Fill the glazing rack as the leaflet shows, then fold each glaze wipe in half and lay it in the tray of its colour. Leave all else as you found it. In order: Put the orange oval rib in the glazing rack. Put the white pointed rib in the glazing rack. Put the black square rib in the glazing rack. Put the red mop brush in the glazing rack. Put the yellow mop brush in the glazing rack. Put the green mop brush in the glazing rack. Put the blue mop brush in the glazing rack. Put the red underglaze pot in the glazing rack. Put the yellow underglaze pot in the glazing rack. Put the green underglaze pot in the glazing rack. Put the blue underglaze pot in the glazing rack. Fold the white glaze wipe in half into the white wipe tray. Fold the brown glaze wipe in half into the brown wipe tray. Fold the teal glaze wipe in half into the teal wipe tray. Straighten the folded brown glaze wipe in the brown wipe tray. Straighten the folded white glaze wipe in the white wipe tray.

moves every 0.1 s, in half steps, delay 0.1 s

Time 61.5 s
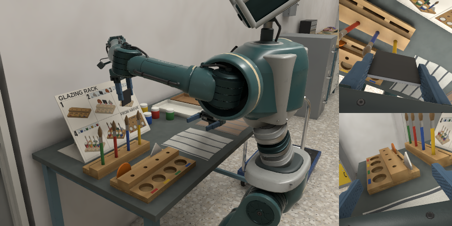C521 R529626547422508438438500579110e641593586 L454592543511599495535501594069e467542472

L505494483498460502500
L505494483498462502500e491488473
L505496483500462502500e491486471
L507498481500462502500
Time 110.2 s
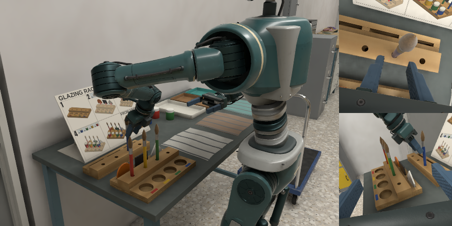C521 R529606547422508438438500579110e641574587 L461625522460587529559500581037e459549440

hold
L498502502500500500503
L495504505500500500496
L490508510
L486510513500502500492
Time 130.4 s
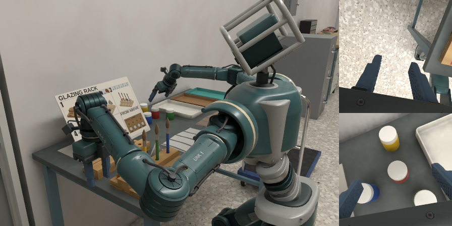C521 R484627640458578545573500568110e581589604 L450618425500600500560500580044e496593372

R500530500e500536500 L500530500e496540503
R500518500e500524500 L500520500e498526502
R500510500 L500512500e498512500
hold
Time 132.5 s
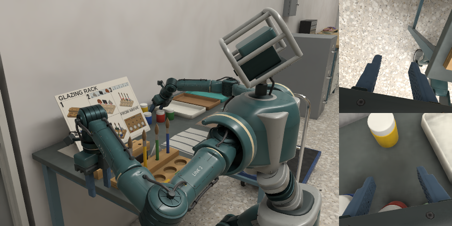C521 R479644645458579545573500568069e575600602 L450623425500600500560500580044e495599372

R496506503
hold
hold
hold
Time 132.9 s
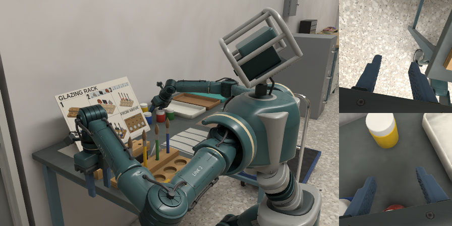C521 R478646646458579545573500568064e574601602 L450623425500600500560500580044e495599372

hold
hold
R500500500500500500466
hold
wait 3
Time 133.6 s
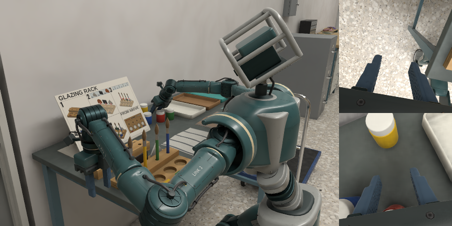C521 R478646646458579545573499568042e574601602 L450623425500600500560500580044e495599372

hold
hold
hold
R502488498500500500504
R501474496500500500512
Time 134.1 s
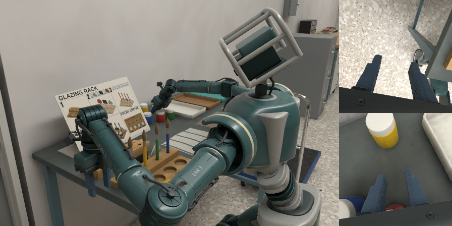C521 R479645646458579545573499568030e574600602 L450623425500600500560500580044e495599372

R503456495
R505446495498500500509
R509448494494506501500e502470502
R509456494486514502500
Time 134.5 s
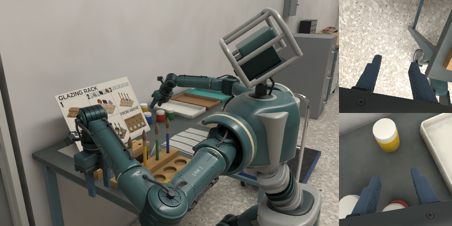C521 R480635645458579545574501567048e575596602 L450623425500600500560500580044e495599373

R509474494480520503500
R507486495476524504503
R507498495474528504500
R505500493474528504500
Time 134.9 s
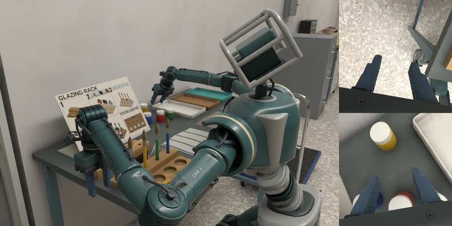C521 R481631644462584539583511555051e574593602 L450623425500600500560500580044e495600373

R507502493474526504500
R507502493474526504500
R507502491474526504500
R507502491474526504503
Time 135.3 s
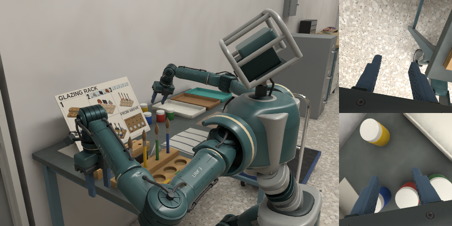C521 R483632642466589530591523535051e571593600 L450623425500600500560500580044e495600373

R507502493474526504500
R505504491474526504500
R505504491474526504500
R507502491474528504500
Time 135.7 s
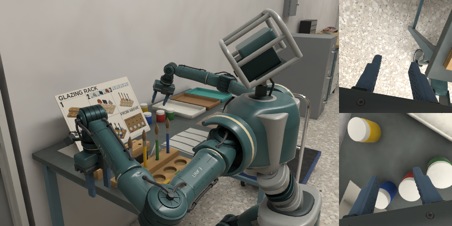C521 R484632640468593519595530512054e569594599 L450623425500600500560500580044e495600373

R507500493474526504500
R505502493476526504505
R505502493474526504500
R505502491474526504500
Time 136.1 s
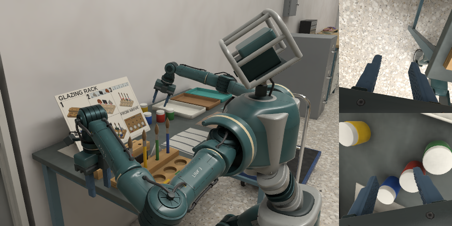C521 R485633638467594508593533487059e568594599 L450623425500600500560500580044e495600373

R503502491474526504500
R503502491474526504500
R503502493474526504500
R505502493474526504500
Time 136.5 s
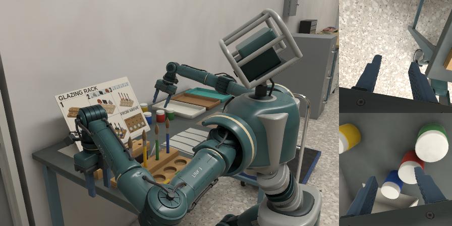C521 R486633637464593495586531461059e568595598 L450623425500600500560500580044e495600373

R505500493474528504500e509502505
R505500493474526504500e511500506
R505498493474526504500
R505500493474526504504
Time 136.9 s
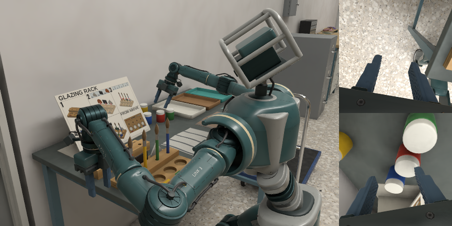C521 R487633635459590486576525439059e570596600 L450623425500600500560500580044e495599372

R505502491474526504500
R503500491474526504500
R503500493474526504500
R503498493474526504500
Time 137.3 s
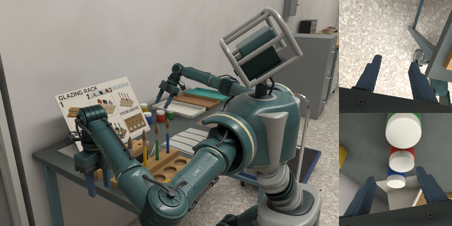C521 R488633633454586478563515424063e572598601 L450623425501600500560500580044e495599372

R503498493476526504500
R503500495478524504503
R501500496482518503500
R502500498486512502496
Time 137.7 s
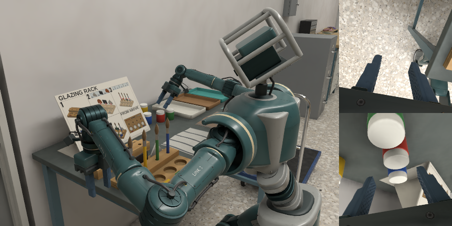C521 R488633632446580473547502412066e577602603 L450623425500600500560500580044e495599372

hold
R500500500498502500500
hold
hold
hold
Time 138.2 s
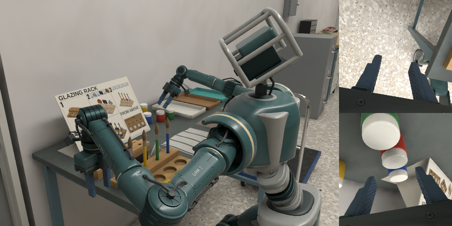C521 R488633632445579472545500411062e578602603 L450623425500600500560500580044e495599372

hold
R500504498
R500512498
R497522496
R497530496
R495534495
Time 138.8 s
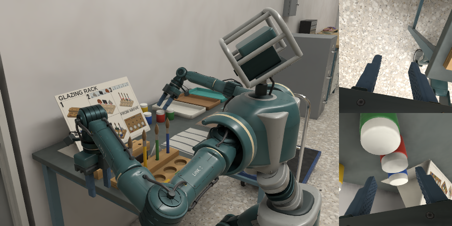C521 R488636631445579472545500411062e578603603 L450623425500600500560500580044e495599372

R495534497
R495534497
R496530499
R496524499
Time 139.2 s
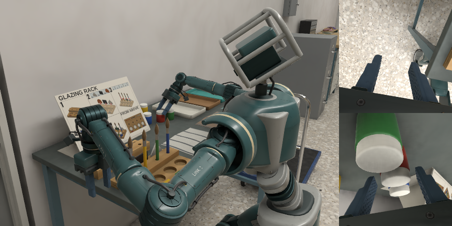C521 R487643631445579472545500411062e578607603 L450623425500600500560500580044e495599372

R497518496
hold
R500502500
hold
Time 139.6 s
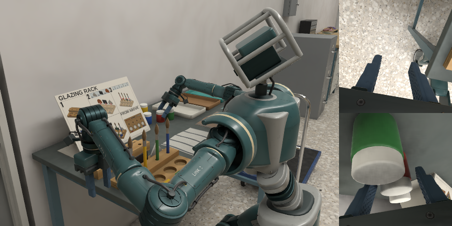C521 R487646630445579472545500411062e578609602 L450623425500600500560500580044e495599372

hold
R500500500500502498497
hold
R500500500500500500500
hold
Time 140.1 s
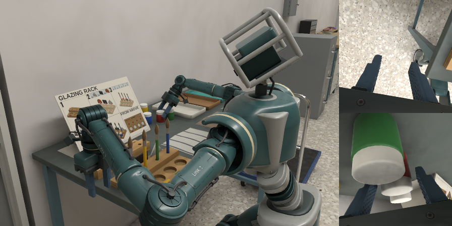C521 R487646630446579473544499410062e578609602 L450623425500600500560500580044e495599372

hold
hold
R500500500500500500497
hold
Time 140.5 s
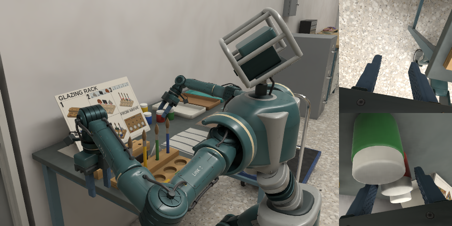C521 R487646630445579472544499410056e578609602 L450623425500600500560500580044e495599372

R500500500500500500497
hold
R500500500500500500497
hold
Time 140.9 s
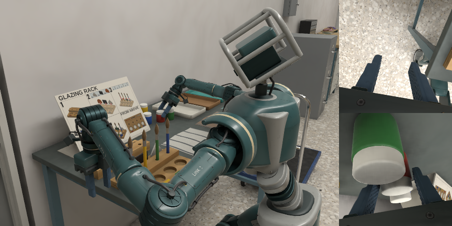C521 R487646630445579472544499410050e578609602 L450623425500600500560500580044e495599372

R500500500500500500497
hold
R500500500500500500497
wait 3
R500500500500500500495
hold
hold
R500488500
R500472498
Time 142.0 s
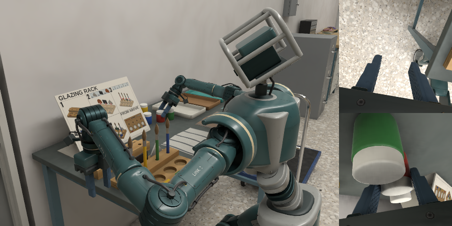C521 R487646630445579472544499410047e578609602 L450623425500600500560500580044e495599372

R501452496e505474505
R505438491e512468508
R512430476500504500500
R521434458500506500500
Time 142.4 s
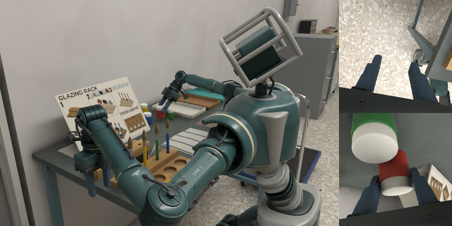C521 R487636629445579473544499410047e581603604 L450624425501600500560500580044e495599372

R530444440500506500500
R535462429500506500500
R535476421498504500500
R537488419498502500500
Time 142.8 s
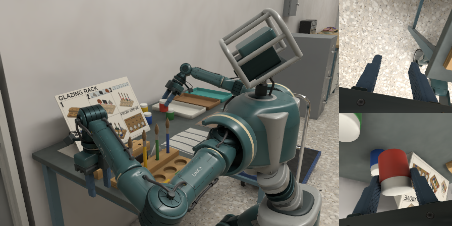C521 R492626618444580476540500408047e591602607 L450623425501600500560500580044e495599373

R536494417498502500500e554498505
R534494415e545494502
R534494415
R533496417500500500500
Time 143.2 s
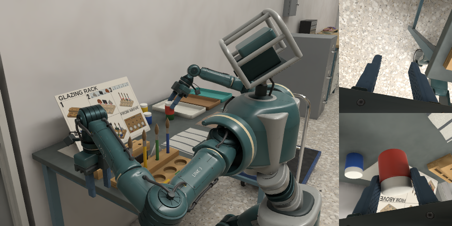C521 R500624601444579477538500407047e603602608 L450623425501600500560500580044e495599373

R532500415
R528500412498502500500
R526500412
R524500415
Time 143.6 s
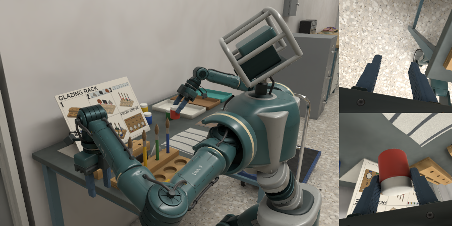C521 R506624583443579477537500407047e609602607 L450623425501600500560500580044e495599372

R522498413
R519498409500500500500e482490501
R515498408e474488502
R513498411
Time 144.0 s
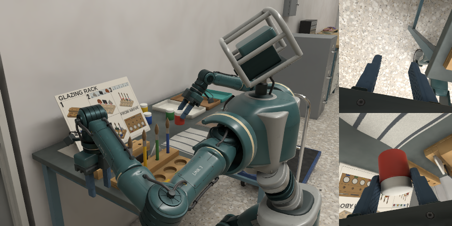C521 R511624565443579477536499407047e608601608 L450623425500600500560500580044e495599372

R513498412
R515502412
R513504411
R509506411
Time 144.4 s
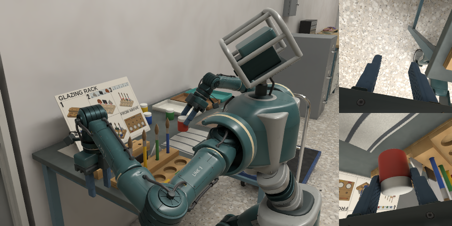C521 R514624546443579478536500407047e599600608 L450623425500600500560500580044e495599373

R503506410
R497504411
R489506413
R483506414
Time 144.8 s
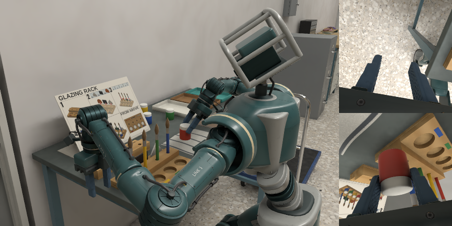C521 R514625525443579477536500407047e575598602 L450623425500600499560500580044e495599373

R473508415e400486448
R465510417e404488439
R460510422e414494436
R455512427e426498438
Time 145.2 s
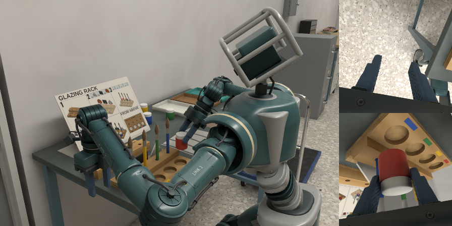C521 R508627507443579478536500407047e555596590 L450624425500600499560500580044e495599372

R451510429 Le500498500
R449510428
R449510428
R449512430
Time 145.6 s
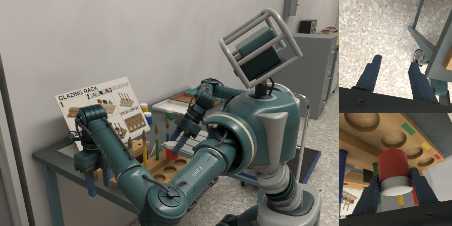C521 R498630492443579478536499407047e541595576 L450623425500600500560500580044e495599372

R447510430
R447508430
R445508428
R445510428
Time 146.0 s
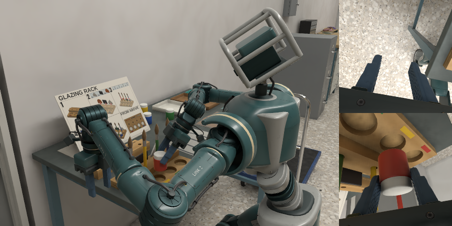C521 R487632477443579478536500407047e533596560 L450623425500600499560500580044e495599372

R455518441
R464528453
R475532474
R486528488
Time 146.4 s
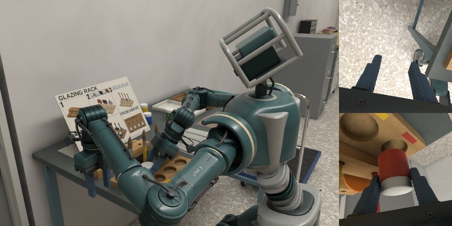C521 R479636466443579478536500407047e529598551 L450623425500600499560500580044e495599372

R493516497
hold
hold
hold
R503498504
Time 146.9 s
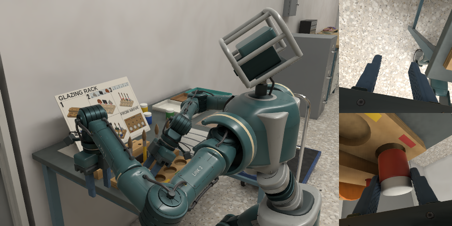C521 R477640464443579477536499407047e529600549 L450623425500600500560500580044e495599372

R505500505
R505504505
R503508504
R502510502
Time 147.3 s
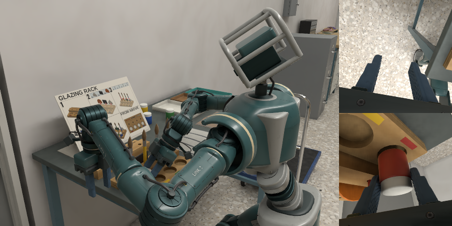C521 R478640465443579477537499407047e529600550 L450623425500600500560500580044e495599372

R502510500
R500510500
R500512500
R500512500
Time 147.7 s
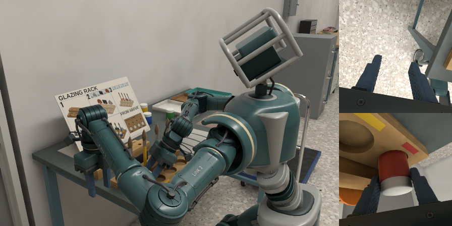C521 R478642465443579477536499407047e529601550 L450623425500600500560500580044e495599372

R500510500
R500508500
R500506500e500496500
R500500500
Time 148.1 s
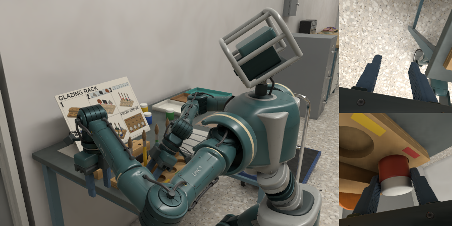C521 R478644465443579477537499407047e529602550 L450623425500600500560500580044e495599372

hold
hold
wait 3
R500500500500500500514
R500500500500500500506
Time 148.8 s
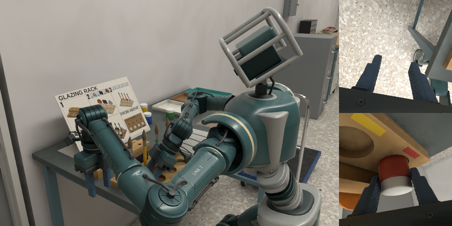C521 R478644465443579477536499407047e529602550 L450623425500600500560500580044e495599372

hold
hold
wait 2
R502484502
R505466503500500500505
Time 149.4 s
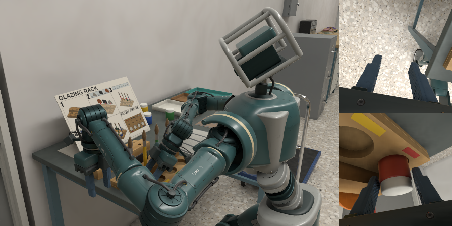C521 R478644465443579477536499407053e529602550 L450623425500600500560500580044e495599372

R517450515502500500500
R529442527502498500500
R545450549504496501500
R556464566504496501500
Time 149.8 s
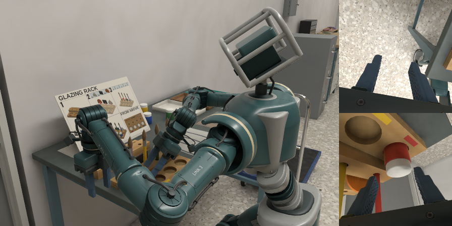C521 R482633469443579477537500407058e530597553 L450623425500600500560500580044e495599372

R561476573507494503500
R561480573511492502503
R562482577514490502500
R561482581517486503500
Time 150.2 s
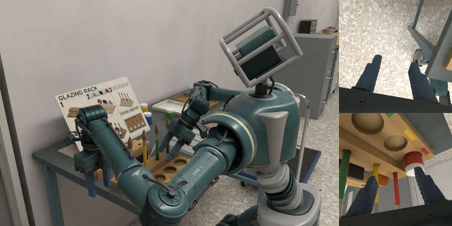C521 R495628484443579479542507409061e536594568 L450623425501600500560500580044e495599372

R561484581519482505500
R561484581521480506500
R557484584523478506500
R555486586525476506500
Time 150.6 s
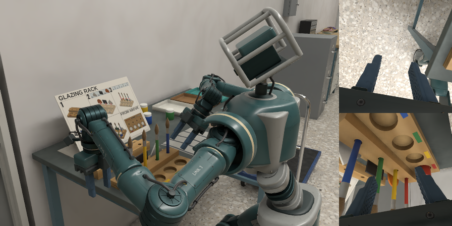C521 R509624503441579483554523419061e551590586 L450623425501600500560500580044e495599372

R550486589527476505500
R544486590527478505505
R530484594529478505500
R515482597533478504500
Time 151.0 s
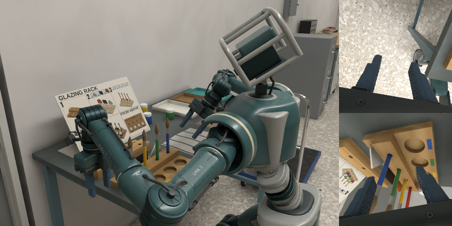C521 R517621520440579488564538433066e566588597 L450623425501600500560500580044e495599372

R496482598535480504497
R484484598535480504500
R476484599535480504500
R474486598535482504500
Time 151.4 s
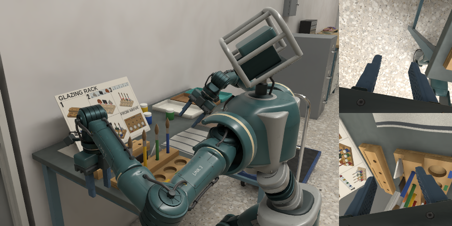C521 R516617540439579498571554455063e585588605 L450623425500600500560500580044e495599372

R474486598535482504500
R474488598535482504500e554500507
R475490593535482502500
R475492590536482500504
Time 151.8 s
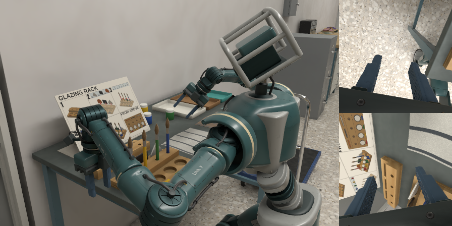C521 R511615561436576509574564479063e597589607 L450623425500600500560500580044e495599372

R474496588536482498500
R474498588536482496500
R472498586536482496497
R470498584536482496500
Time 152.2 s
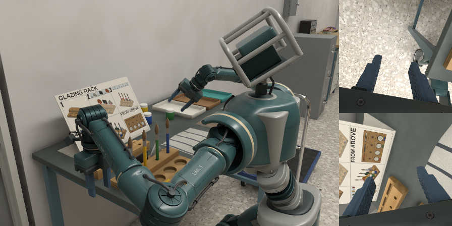C521 R505614581436573521576564510064e603590607 L450623425500600500560500580044e495599372

R469500582535484494500
R471500578535484494500
R470502576537484494500
R469502578537484492500
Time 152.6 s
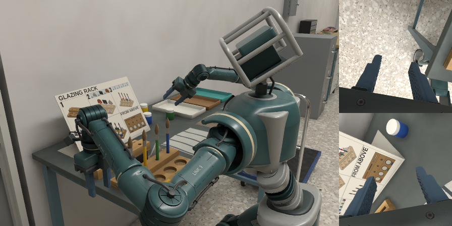C521 R498614598436569532576554535064e602590607 L450623425500600500560500580044e495599372

R468504576535484492500
R468506576535484492500e487496498
R467510579537486492500
R465512581537486492500
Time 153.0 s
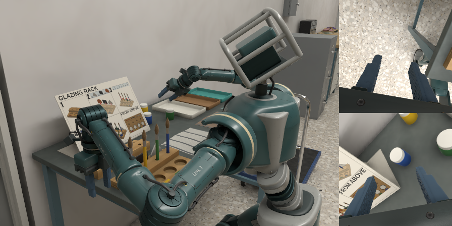C521 R492615613436565541575540553064e600590607 L450624425500600500560500580044e495599372

R462520586533486492500
R456528589531488493500
R456534585529490493500
R455540579527492493500
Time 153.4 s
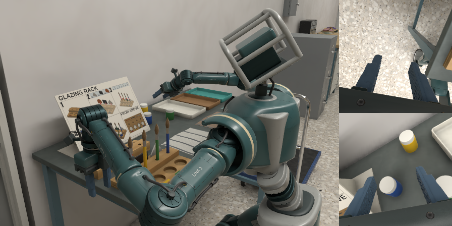C521 R483620633436557551570519569064e593593607 L450623425500600500560500580044e495599373

R456546574521494494500
R455550571518496497500
R456550564516498497500
R457548558515498495500e442518483
